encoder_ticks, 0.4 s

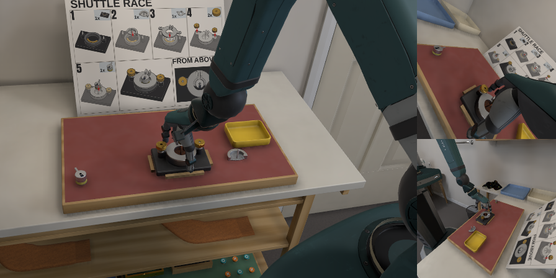R joints -1 43 121 -21 0, 567 24 81, 0 0 -100, 100 2 0, 60, tips 15 -2 124, 15 103 124, 6 43 74. Torso joints 716. Base. Camera -47 398 689, 63 -47 -62, -53 -84 9
2037,2543,3420,1810,2047,60,15,-2,124,15,103,124,6,43,74,716,0,0,2048

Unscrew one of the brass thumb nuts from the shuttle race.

2032,2549,3402,1821,2046,58,15,-2,125,16,96,125,6,43,73,716,0,0,2048
